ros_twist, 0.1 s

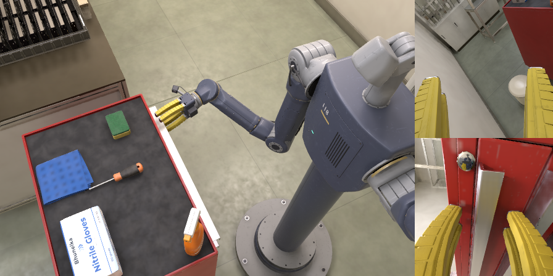R 497 -429 915, 96 26 -11, -11 -3 -99, 64. L 258 581 1205, 89 -24 -39, -41 -80 -43, 110. Camera 630 376 2095, -20 -49 -85, -93 36 1

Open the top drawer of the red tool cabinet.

right_twist: {linear: {x: 0.027, y: 0.005, z: -0.006}, angular: {x: 0.00, y: 0.00, z: 0.00}}
right_gripper: {position: 0.064}
left_twist: {linear: {x: 0.000, y: 0.000, z: 0.000}, angular: {x: 0.00, y: 0.00, z: 0.00}}
left_gripper: {position: 0.110}
